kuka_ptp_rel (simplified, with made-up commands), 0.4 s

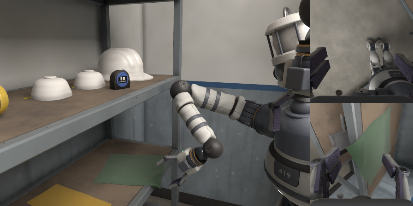R joints 132 32 45 137 -119 -101 69, 368 -287 816, 45 -63 -63, 37 -51 78, 82. L joints 169 38 66 85 -44 -112 46, 339 220 1134, 0 0 -100, 0 -100 0, 120. Torso joints 405. Camera 749 501 1309, -38 -90 -23, -92 39 0

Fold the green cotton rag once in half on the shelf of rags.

R: PTP_REL {A1 -5.30, A2 -13.62, A3 -9.83, A4 -7.92, A5 1.13, A6 1.11, A7 13.88}
R: GRIP(96.5)
L: PTP_REL {A1 0.40, A2 -0.08, A3 0.16, A4 -0.14, A5 0.12, A6 -0.25, A7 0.10}
SET_torso({t1 -1.3})
